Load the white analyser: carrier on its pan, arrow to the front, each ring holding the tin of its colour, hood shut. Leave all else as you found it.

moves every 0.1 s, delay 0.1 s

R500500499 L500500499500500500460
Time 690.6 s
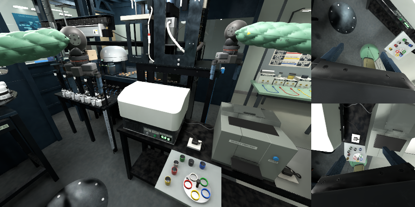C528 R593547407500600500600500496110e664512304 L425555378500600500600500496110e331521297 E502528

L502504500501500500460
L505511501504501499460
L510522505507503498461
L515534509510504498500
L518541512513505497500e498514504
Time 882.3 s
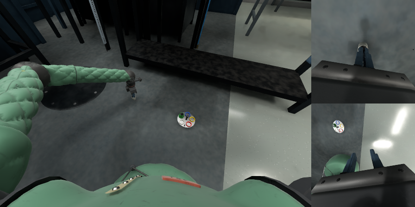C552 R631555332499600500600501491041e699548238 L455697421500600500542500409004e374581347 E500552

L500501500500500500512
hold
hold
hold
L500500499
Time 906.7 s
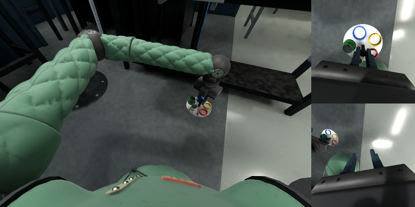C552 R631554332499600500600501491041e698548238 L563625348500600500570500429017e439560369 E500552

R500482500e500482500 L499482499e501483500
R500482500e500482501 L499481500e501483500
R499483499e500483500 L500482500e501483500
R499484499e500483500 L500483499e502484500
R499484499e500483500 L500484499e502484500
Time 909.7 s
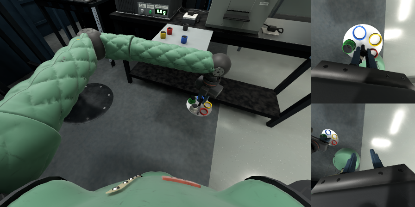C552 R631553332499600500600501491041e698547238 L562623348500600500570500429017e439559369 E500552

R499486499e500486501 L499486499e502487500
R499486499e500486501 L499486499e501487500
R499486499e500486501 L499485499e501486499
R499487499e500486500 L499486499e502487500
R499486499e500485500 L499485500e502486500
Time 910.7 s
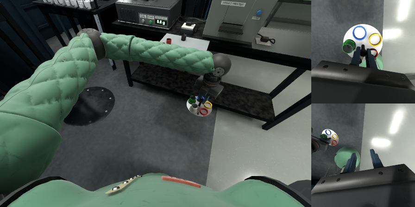C552 R631553332499600500600501491041e698547238 L562623348500600500570500429017e439559369 E500552

R499485499e500485501 L499485500e501485499
R499486499e500485500 L499485500e502486500
R499484499e500484500 L500484499e502485500
R499484499e500483501 L500483499e502484500
R499485499e500484500 L499484499e502485500
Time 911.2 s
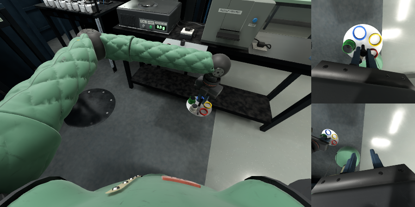C552 R631553332499600500600501491041e698547238 L562624348500600500570499429017e439560369 E500552

R499488499e500485500 L499487499e502487500
R499491499e500487499 L499490500e501488499
R499494499e500492500 L499494500e502493500
hold
hold
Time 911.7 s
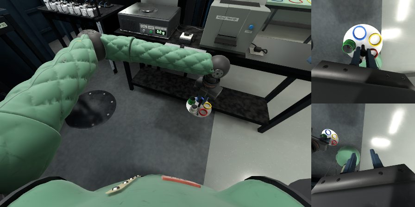C552 R631555332499600500600501491041e698547238 L562625348500600500570499429017e439560369 E500552

hold
hold
hold
R499498499e500498501 L499498499e502499500
R499494499e500494501 L499494499e502495500
R499489499e500489501 L499488499e501489499
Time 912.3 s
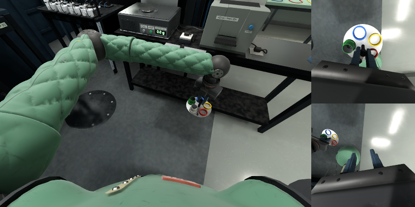C552 R631554332499600500600501491041e698548237 L562625348500600500570500429017e439561369 E500552

R499484499e500485501 L499482499e502485500
R499478499e500482503 L499478499e502482500
R499480499e500482502 L500479499e502482500
R499481499e500482501 L500480500e502482500
R499483499e500483501 L499483500e502483500
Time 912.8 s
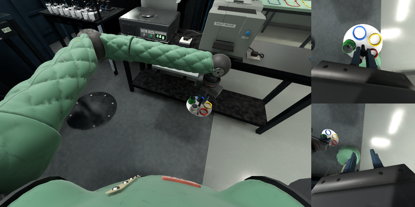C552 R631553332499600500600501491041e698548238 L562624348500600500570500429017e439561369 E500552

R499483499e500483501 L499483499e502484500
R499484499e500483501 L499483499e502484500
R499484499e500484501 L499483499e502484500
R499484499e500484501 L499484499e502485500
R499484499e500484501 L499484499e502485500
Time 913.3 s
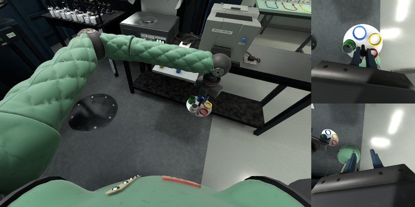C552 R631553332499600500600501491041e698548238 L562624348500600500570500429017e439560369 E500552

R499484499e500484501 L499484499e502485500
R499484499e500484501 L499483499e502485500
R499485499e500484501 L499484499e502485500
R499484499e500484501 L499484500e502484500
R499485498e500485501 L500485500e502485500
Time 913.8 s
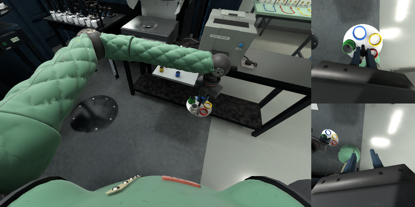C552 R631553332499600500600501491041e698548238 L562624348500600500570500429017e439560369 E500552

R498485498e500485501 L499484499e502486500
R498485499e500485501 L499484498e502486500
R499485499e500485501 L499484499e502485500
R499486499e500485501 L499485499e502486500
R499486499e500485501 L499486499e502486500
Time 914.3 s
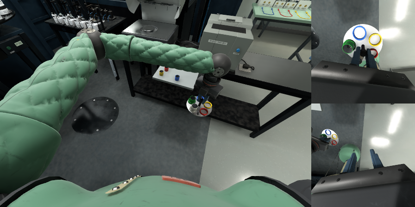C552 R631553332499600500600501491041e698548238 L562623348500600500570500429017e439560369 E500552

R499485499e500485501 L499485499e502486500
R499485499e500486501 L499485499e502486499
R499486499e500486501 L499486499e502486500
R499489499e500486499 L499489500e502488500
Re500490498 Le502493500
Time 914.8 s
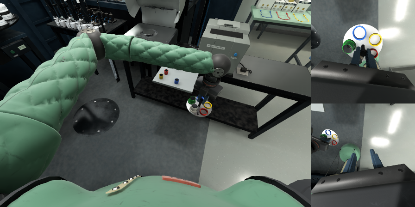C552 R631553332499600500600501491041e698548238 L562624348500600500570500429017e439560369 E500552

L499498499
hold
hold
hold
E501498
E502483
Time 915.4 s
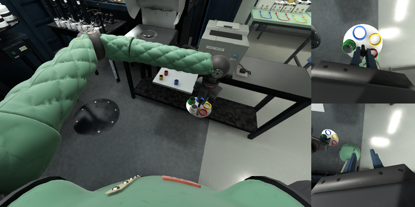C552 R631554332499600500600501491041e698547237 L562625348500600500570499429017e439560369 E500552

E504456
E506428
E508414
E507424
E505450
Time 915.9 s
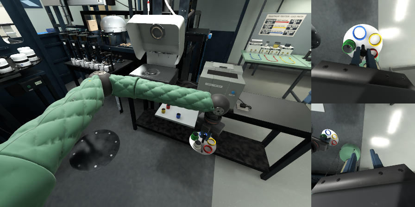C533 R634562324499600500599501488041e698555228 L566632342500600500568499427017e443567367 E502533

hold
hold
hold
hold
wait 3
B502500500
